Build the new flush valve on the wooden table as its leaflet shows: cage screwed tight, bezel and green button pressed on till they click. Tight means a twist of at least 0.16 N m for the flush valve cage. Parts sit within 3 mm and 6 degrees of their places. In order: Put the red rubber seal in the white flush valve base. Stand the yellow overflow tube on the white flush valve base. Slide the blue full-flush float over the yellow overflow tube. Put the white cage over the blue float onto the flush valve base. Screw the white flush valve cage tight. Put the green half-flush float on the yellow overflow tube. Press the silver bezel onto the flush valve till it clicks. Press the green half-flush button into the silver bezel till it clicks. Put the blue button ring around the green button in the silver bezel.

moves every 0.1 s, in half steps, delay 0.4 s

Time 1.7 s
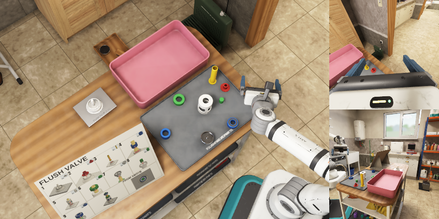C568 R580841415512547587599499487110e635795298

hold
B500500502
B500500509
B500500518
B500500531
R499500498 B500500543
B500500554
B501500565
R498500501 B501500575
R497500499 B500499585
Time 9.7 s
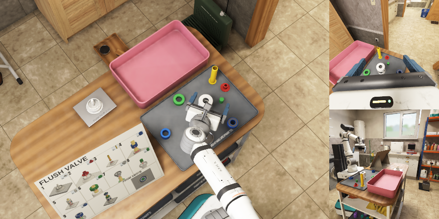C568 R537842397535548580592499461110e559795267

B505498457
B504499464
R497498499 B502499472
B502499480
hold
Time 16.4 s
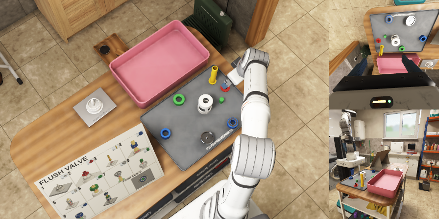C568 R556835415487596526421505439098e548743315

R497526511490544535500
R497524511490544535496
R497524511490542535500
R499524510488542536496
R497526511488544536500
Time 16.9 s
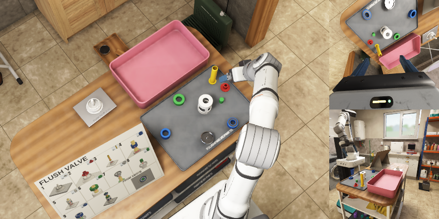C568 R554842418466590529407472477090e552744323

R498526513487544535496
R497524511487544535500
R500524512486542536497
R500526512486542536500
R500526512486542536496
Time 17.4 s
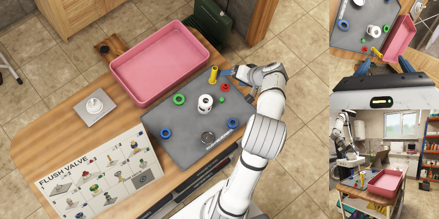C568 R554849421451579537421442519078e557747330

R500526512486544536500
R502526512485544534496
R502528512483542535500
R501528513483542535496
R502530512483542535500
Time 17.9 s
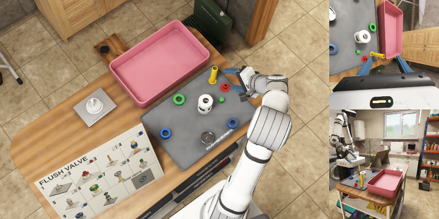C568 R553856425443567548458426553071e561750336

R502530512483542535496
R503532514483544535500
R503534514482544533496
R503536514484542532500
R503538514484542532500
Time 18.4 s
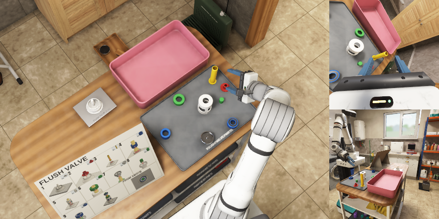C568 R554863428444557561508431572059e565754343

R505540513482544533500
R505542513482544533500
R506546515484546532500
R507552517483546530500
R505558518483546530500
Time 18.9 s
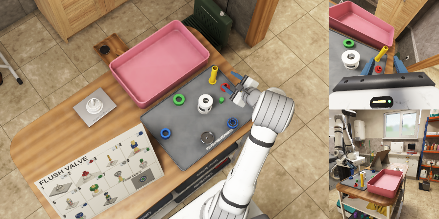C568 R555873433454551572556454569055e567759351

R506562519484544529500
R505562518486538524500
R504558516487532518500
R501542511492518511500
R501526506496506505500
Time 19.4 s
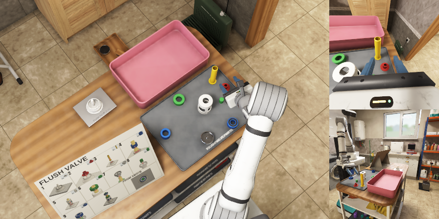C568 R557887437471552580590486542055e566767362

R502512503
R498506501
R498504501
hold
hold
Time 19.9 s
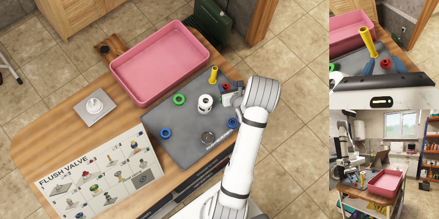C568 R558899440479556580597500525055e565776372

hold
R500500500500500500496
R501502502
R499506503
R498510505500500500493
R498510505
